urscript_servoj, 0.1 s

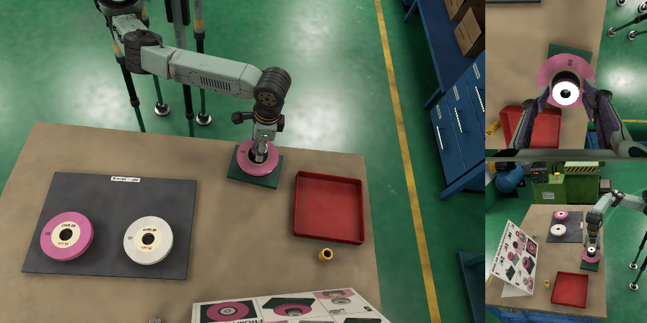R joints -30 117 -100 51 -63 99 160, 580 533 129, 0 0 -100, -98 -18 0, 58. Torso joints 578. Camera 1104 543 951, -49 -5 -87, -22 97 7
servoj([-0.5163, 2.0371, -1.7493, 0.8925, -1.0985, 1.7316, 2.7992])
rq_move(131)
set_torso([0.578])

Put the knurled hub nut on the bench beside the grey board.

servoj([-0.5163, 2.0377, -1.7500, 0.8927, -1.0980, 1.7320, 2.8041])
